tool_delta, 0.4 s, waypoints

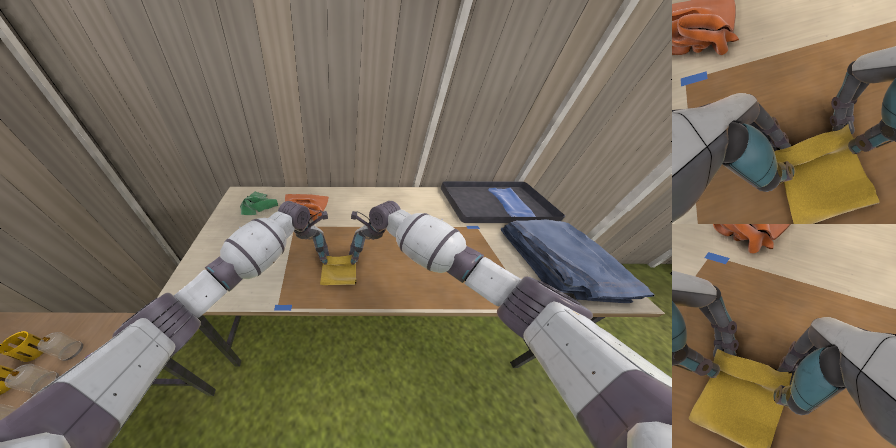R 70 713 586, -34 82 -45, 0 48 88, 14, tips 21 41 153, 29 75 155, 6 75 155. L -46 714 586, 34 82 -46, 0 -49 -87, 13, tips 21 -41 153, 30 -75 155, 6 -75 154. Base. Head 0 42. Camera 1550, 0 67 74, 100 0 0

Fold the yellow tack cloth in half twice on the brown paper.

R501499497500500500517t501491500i500508500m500508500 L501502497500500500517t500509501i500491499m500492500 B500500500 E500500
